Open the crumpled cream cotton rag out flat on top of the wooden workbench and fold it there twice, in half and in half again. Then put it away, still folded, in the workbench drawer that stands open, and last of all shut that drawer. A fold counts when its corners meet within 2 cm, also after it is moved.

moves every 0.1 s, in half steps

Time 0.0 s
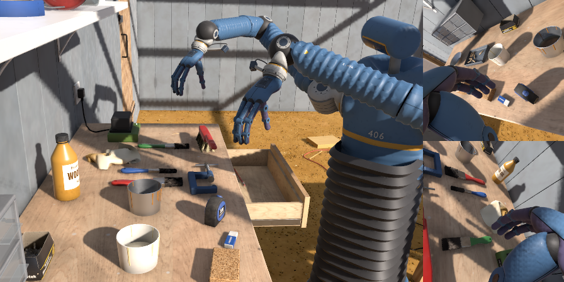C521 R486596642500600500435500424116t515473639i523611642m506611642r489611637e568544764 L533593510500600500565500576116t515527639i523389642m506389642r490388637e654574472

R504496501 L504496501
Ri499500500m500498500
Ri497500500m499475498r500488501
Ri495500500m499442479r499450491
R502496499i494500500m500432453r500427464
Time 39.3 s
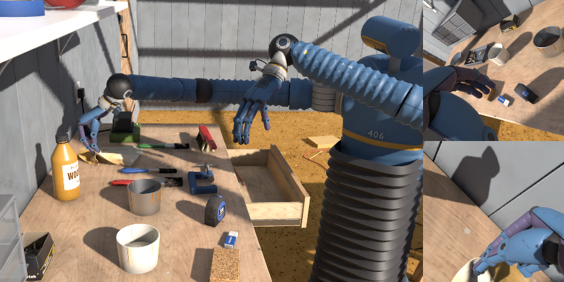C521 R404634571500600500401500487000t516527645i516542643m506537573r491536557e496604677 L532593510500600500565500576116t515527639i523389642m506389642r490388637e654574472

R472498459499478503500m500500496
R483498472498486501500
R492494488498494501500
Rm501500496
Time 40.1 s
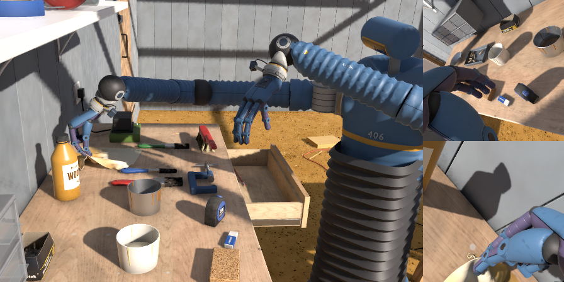C521 R400634565500600500402500478000t516527645i516542643m507538571r491536557e495604670 L533593510500600500565500576116t515527639i523389642m506389642r490388637e654574472

hold
R500502494500496500500
R494510483500492500500
R488522470501488502500
R484528465501486502500
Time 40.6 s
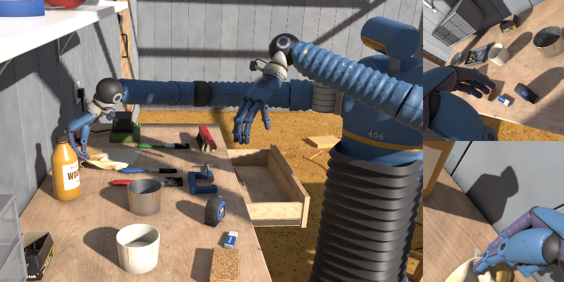C521 R399636563500600500403500474000t516527645i516542643m507538571r491536557e495605667 L533593510500600500565500576116t515527639i523389642m506389642r490388637e654574472

R486524469500486500500
R491514478500490500500i506472482
R497504490t501522498i503483489m500499499r500498503
Rt500504501i500508499m500497504r500496508
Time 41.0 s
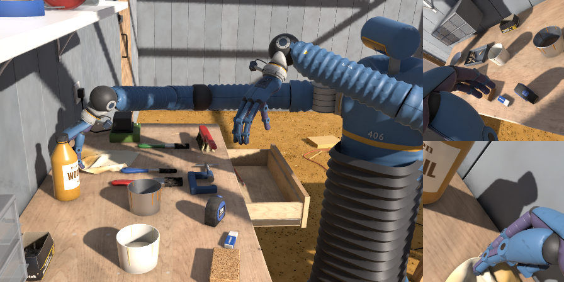C521 R396642557500600500406501466000t515527644i516542643m507538571r491536558e495607661 L532593510500600500565500576116t515527639i523389642m506389642r490388637e654574472

Rt499492500i499523501m500495507r500499509
Rt499488500i498523500m500496507r500498510
Rt498488499i499517500m500498505
Rt498496499i500504499
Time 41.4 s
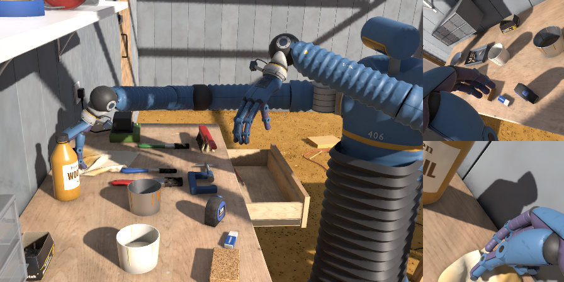C521 R396642557500600500406500466016t516518645i515566643m506533576r491532570e495607661 L533593510500600500565500576116t515527639i523389642m506389642r490388637e654574472

hold
R504492501t499498500i500501500m501500503
R504478501t499496500
R504460501t498501500i500498500m500501504
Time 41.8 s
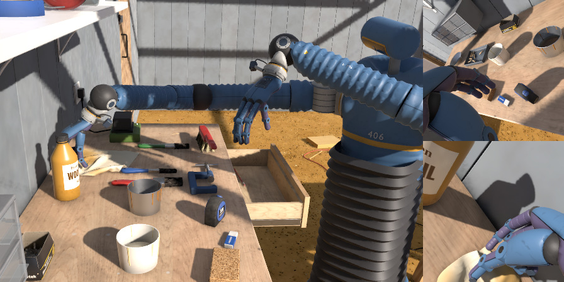C521 R396640557500600500406500466019t517516645i515567642m506533577r491532570e495606661 L533593510500600500565500576116t515527639i523389642m506389642r490388637e654574472

R509438510t498505500i500495499m500501502r500500499e501478496
R516426524t498501500i500499500m500501503r500499500e499474509
R526430548500502500500t498501500i500499500e500478538
R538446565500504500500r500500501
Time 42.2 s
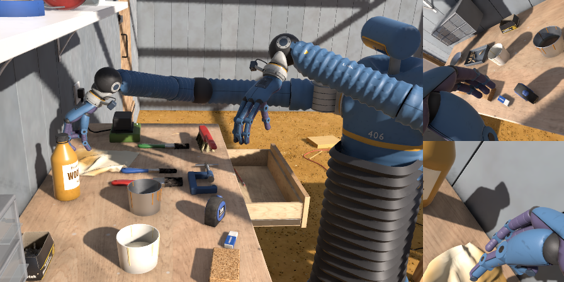C521 R400627564500600500406500467016t516519645i515564642m506534578r491531570e495601667 L533593510500600500565500576116t515527639i523389642m506389642r490388637e654574472

R544454578
R548454583500504500500
R549456585499504498500
R550458585499504498500t499500499m500500503
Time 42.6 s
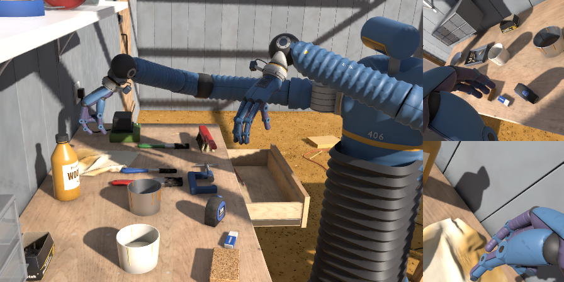C521 R409618581500600500405499470015t516519645i515564642m506534578r491531571e497600686 L533593510500600500565500576116t515527639i523389642m506389642r490388637e654574472

R550456583499504498500e519492578
R548456583502504499500e523488577
R546458584502504499500
R544462578499504498500
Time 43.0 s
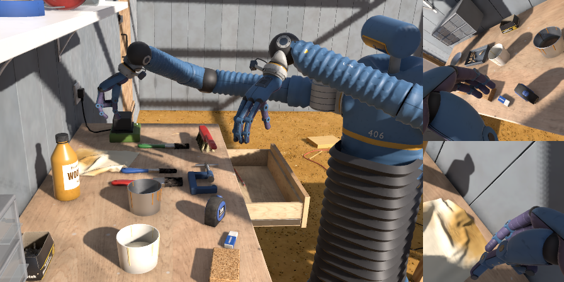C521 R419610599499600500404499473013t517521644i515564642m506534579r491531571e502598704 L533593510500600500565500576116t515527639i523389642m506389642r490388637e655573472

R536472560499504498500
R525476538
R512486517m500500502
R506492506
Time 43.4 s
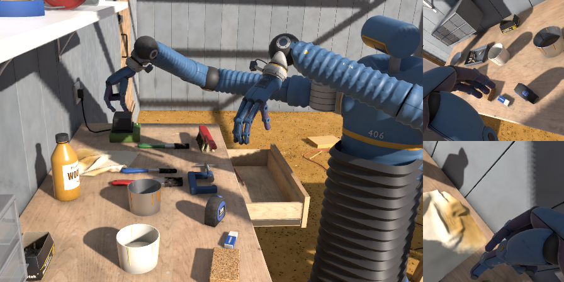C521 R423607606500600499403499474013t517521644i515564642m506534579r491531571e505598712 L533593510500600500565500576116t515527639i523389642m506389642r490388637e655574471

hold
L504496501
R504498501t498502499i500499500
R508510498501500502500t499504499i500495500
R513526496499498504500
